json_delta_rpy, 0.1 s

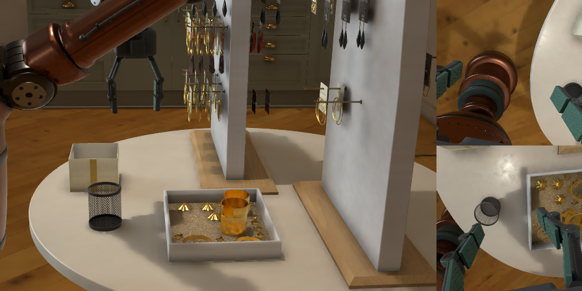R 374 -448 295, -1 0 -100, 17 -98 0, 90. L 427 -70 270, 0 0 -100, 0 -100 0, 138. Camera -1222 -460 749, 94 -11 -33, -11 -99 3

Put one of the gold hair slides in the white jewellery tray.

{"right": {"position": {"x": 11.9, "y": 7.9, "z": -9.1}, "rotation": {"roll": 0.0, "pitch": 0.1, "yaw": 2.0}, "grip": 0.36}}
